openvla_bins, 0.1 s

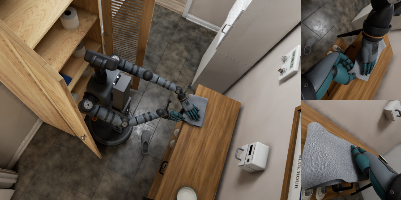R 306 96 1767, 9 61 79, 64 57 -51, 30, tips 56 104 74, 27 144 97, 4 153 102, -18 145 98, -40 123 85. L 242 130 1679, 91 38 17, 9 20 -98, 18, tips 15 -31 124, 21 -64 125, 4 -64 125, -13 -62 121, -28 -64 109. Camera 2402, 13 -37 -92

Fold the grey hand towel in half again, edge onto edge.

128 128 128 128 128 128 78 128 128 128 128 128 128 128 129 127 128 128 128 128 128 128 124 128 127 128 128 128 68 128 128 128 128 128 128 128 128 128 128 128 128 128 128 128
